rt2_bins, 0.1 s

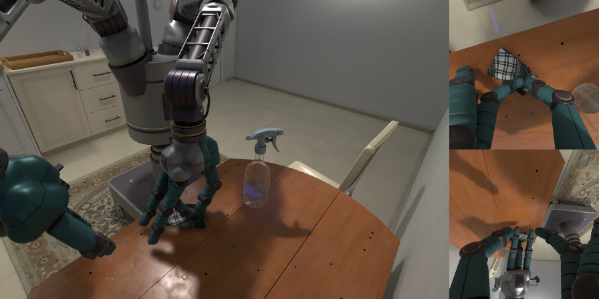R 684 -638 923, -2 42 -91, -99 -10 -2, 55, tips 0 -43 232, 37 164 207, 0 41 235, -37 161 210. L 704 -376 822, 4 -1 -100, 23 97 0, 0, tips 0 16 232, 37 -137 227, 0 -12 236, -37 -139 225. Camera 1115 -720 1354, -56 64 -53, 74 67 2

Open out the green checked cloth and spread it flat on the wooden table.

0 128 128 128 128 128 128 185 128 128 128 128 128 128 128 128 128 128 128 128 128 128 131 128 128 128 255 128 128 128 128 128 128 128 128 128 128 128 128
